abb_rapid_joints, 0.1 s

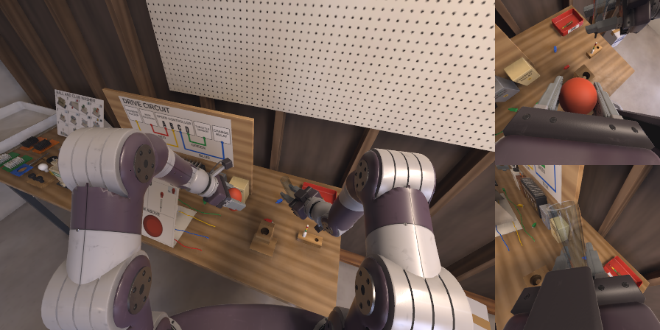R joints 11 13 46 111 -43 -56 -13, 507 -148 274, 80 42 -44, 57 -75 32, 32. L joints -3 18 16 113 72 39 52, 453 34 308, 22 -61 -76, -94 -33 0, 55. Torso joints 803. Base. Camera 25 0 882, 72 0 -70, 0 -100 0
T_ROB_R: MoveAbsJ [11.1,13.1,45.6,110.9,-42.7,-56.1,-13.3], vmax, fine, tool0;
T_ROB_R: g_MoveTo 32.3;
T_ROB_L: MoveAbsJ [-3.1,18.1,16.5,112.8,71.8,39.0,51.6], vmax, fine, tool0;
T_ROB_L: g_MoveTo 55.4;
Set_torso [802.6];
Set_base [0.0,0.0,0.0];

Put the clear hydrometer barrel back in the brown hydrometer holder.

T_ROB_R: MoveAbsJ [8.8,14.2,48.8,112.3,-42.9,-66.8,-9.1], vmax, fine, tool0;
T_ROB_R: g_MoveTo 0.0;
T_ROB_L: g_MoveTo 45.7;
